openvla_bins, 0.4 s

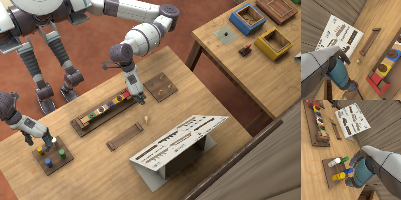R -483 190 1322, -14 71 69, 97 24 -5, 47, tips 21 24 153, 29 91 155, 6 92 154. L -54 -30 1519, 23 33 92, -38 -84 39, 51, tips 21 -9 153, 21 -106 155, 8 -55 93. Base. Camera 1449, 14 -45 -88

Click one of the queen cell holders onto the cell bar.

128 128 128 128 128 128 101 128 128 128 128 128 128 128 128 128 139 156 118 150 112 58 63 128 119 128 129 139 128 128 128 128 128 128 128
